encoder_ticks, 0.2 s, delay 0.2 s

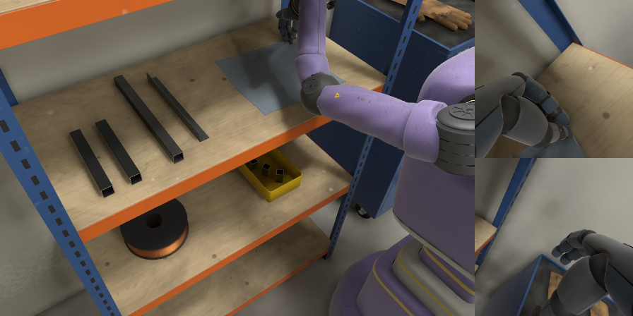R joints 128 24 -78 77 -102 101 -122, 583 -145 1241, 0 1 -100, 99 -14 0, 83, tips 17 -11 104, 26 92 107, 7 92 107. L joints 79 11 -46 66 32 -83 32, 703 120 964, 0 0 -100, -100 6 0, 0, tips 16 -29 107, 26 -42 107, 7 -42 107. Torso joints 274. Camera -102 840 1596, 56 -38 -74, -55 -83 0
3503,2319,1162,2923,884,3192,661,83,17,-11,104,26,92,107,7,92,107,2947,2173,1521,2801,2412,1100,2412,0,16,-29,107,26,-42,107,7,-42,107,274

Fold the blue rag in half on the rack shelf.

3504,2320,1163,2925,885,3193,662,83,17,-11,104,26,92,107,7,92,107,2952,2181,1526,2832,2415,1070,2419,0,21,-64,89,26,-21,93,7,-29,100,274
